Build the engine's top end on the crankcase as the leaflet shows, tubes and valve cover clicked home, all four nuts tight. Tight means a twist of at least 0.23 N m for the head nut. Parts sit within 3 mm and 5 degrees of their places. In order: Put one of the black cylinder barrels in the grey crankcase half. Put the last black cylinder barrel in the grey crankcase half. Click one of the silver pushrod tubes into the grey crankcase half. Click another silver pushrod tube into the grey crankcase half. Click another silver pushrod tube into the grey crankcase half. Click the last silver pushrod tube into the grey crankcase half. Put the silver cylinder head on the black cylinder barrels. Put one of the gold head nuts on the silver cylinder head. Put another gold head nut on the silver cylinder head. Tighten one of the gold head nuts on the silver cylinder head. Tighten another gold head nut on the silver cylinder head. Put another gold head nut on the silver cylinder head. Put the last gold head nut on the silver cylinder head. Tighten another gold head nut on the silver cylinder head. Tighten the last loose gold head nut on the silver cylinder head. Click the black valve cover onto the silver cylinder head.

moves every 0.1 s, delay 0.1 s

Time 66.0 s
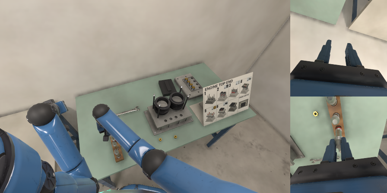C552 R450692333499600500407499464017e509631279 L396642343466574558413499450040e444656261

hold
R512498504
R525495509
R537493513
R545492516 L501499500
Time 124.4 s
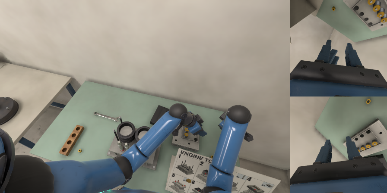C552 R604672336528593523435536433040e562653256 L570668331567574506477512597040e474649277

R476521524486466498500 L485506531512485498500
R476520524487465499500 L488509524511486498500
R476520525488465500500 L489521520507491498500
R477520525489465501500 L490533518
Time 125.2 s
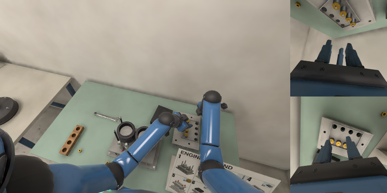C552 R583691359510599507534504406040e562646276 L562685345566569530459499591040e467652272

R477519523493465504500
R478518522494467505500
R483514518496474504500
R488510513498482503500
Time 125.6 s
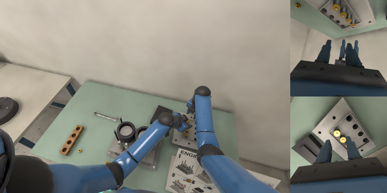C552 R575698368502600501571499430040e562641286 L562685345566569530459499591040e467652273

R494505507500490502500
hold
hold
hold
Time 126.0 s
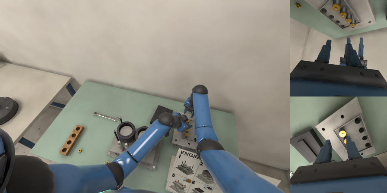C552 R572700370500600500580500440040e562638291 L562685345566569530459499591040e467652272

hold
hold
R501500501
R501500501
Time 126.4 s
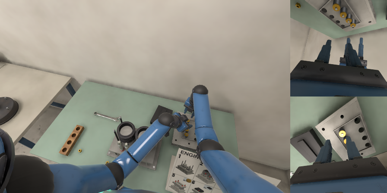C552 R572700370500600500580500439040e562638291 L562685345566569530459499591040e467652272

hold
hold
B500499500
B497494505
B493484514
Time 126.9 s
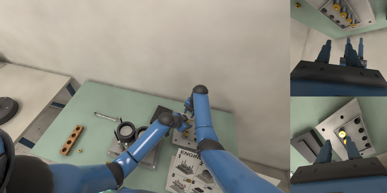C552 R573700371500600500579500439040e562637291 L562685345566569530459499591040e467652273

B490473522
R503499497500500500500 B488466526
B486465527
B487469525
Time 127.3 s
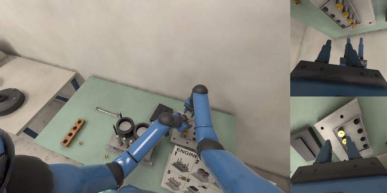C552 R572700371500600500579500439040e561637291 L562685345566569530459499591040e467652273

B490476520
B495487512
hold
hold
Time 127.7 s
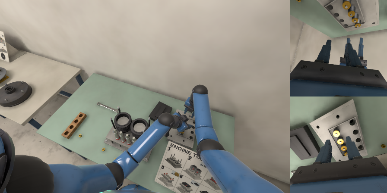C552 R572700371500600500579500439040e560637292 L561685346565570530459499591040e465652274

hold
hold
hold
hold
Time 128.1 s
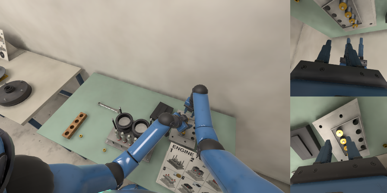C552 R573700371500600500579499439040e562637291 L562685345566569530459499591040e467652272

hold
R499500501
hold
hold
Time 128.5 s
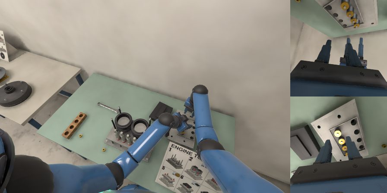C552 R573700371500600500579500439040e562637291 L562685345566569530459499591040e467652272

R500506499 L500511500
R500511498 L501522499
R500512499 L500530499
R500510500 L500532500
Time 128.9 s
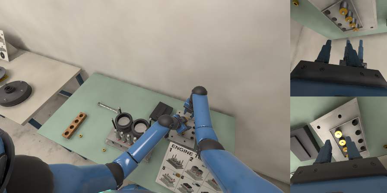C552 R572704371500600500579500439040e561637291 L562693345566569530459499591040e467652273

R500509500 L499527500
R500509500 L499518500
L499514499
L500511499
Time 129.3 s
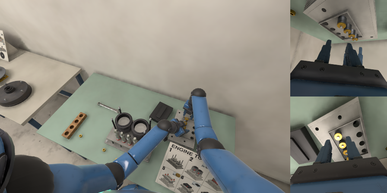C552 R573708370500600500579499439040e562637291 L562702345566569530459499591040e467652272

R500500499 L500506499
hold
L500500500
hold
hold
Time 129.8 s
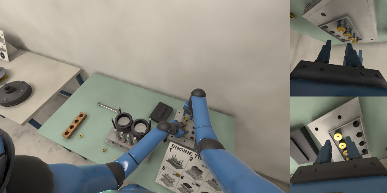C552 R572708370500600500579500439040e562637292 L562705345566569530459499591040e467652273

hold
hold
R500499499
hold
hold
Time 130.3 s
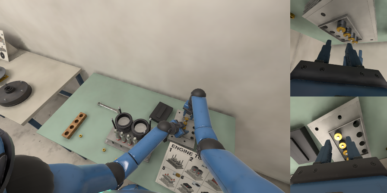C552 R572708370500600500579500439040e562637291 L562705345566569530459499591040e467652273

hold
R500508501 L500508500499499500500
R499516501 L500516501
R499516501 L500517501500499500500
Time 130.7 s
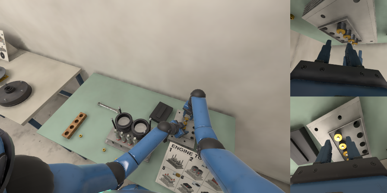C552 R572711371500600500579499439040e562636293 L562708345565570530459500591040e468652274

R500513501500499500500 L500515501
R500512501 L500513500
R500511500 L499511499
R500511500 L499511499
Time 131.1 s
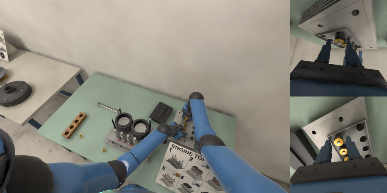C552 R572717371500600499580499440040e562634295 L562714346565570530458500591040e469651274

R500510500 L499510499
R500506500 L500506500
hold
hold
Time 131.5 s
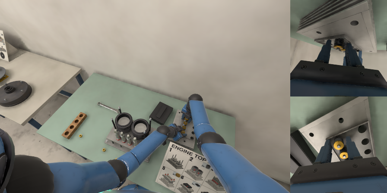C552 R572720371500600499580499440040e562633296 L562717346565570530458500591040e470651275

R500499500500500500460 L500499500500500500460
hold
hold
hold
hold
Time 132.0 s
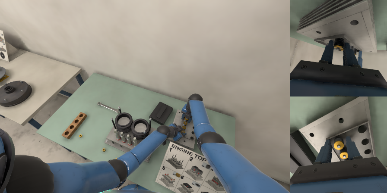C552 R572720371500600499580499440027e562633297 L562717345565570530458500591025e470651275

hold
hold
hold
R500496500 L500496500
R500492499 L500492500
